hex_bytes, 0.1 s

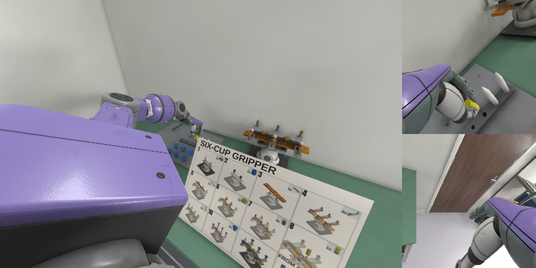R 461 41 -347, 0 100 0, 96 0 29, 96, tips 15 -12 123, 21 106 124, 4 106 125, -13 107 122. L -24 425 671, 2 100 2, -76 3 -65, 9, tips 15 -34 124, 24 -57 126, 6 -59 125, -10 -42 57. Base. Head 63 32. Camera 517, 0 52 85, 100 0 0

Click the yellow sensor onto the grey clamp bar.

8008008008008008000008008008008008008008008008008008008008057F67B1800800800FFF8007F3800800800800800800800800800800800800800800800
